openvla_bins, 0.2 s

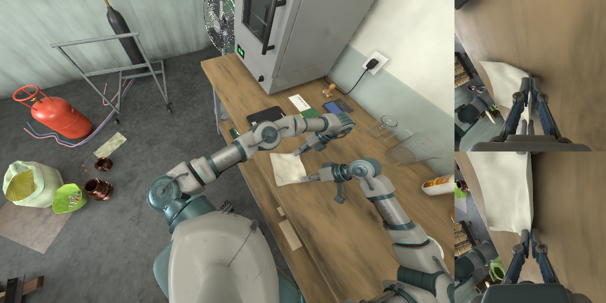R 354 124 676, -42 31 85, 91 11 41, 3. L 343 7 737, -40 52 76, 91 11 40, 4. Base. Camera 1590, -1 -46 -89

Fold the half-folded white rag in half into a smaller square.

128 128 129 128 128 128 0 128 128 128 128 128 128 0 128 128 128
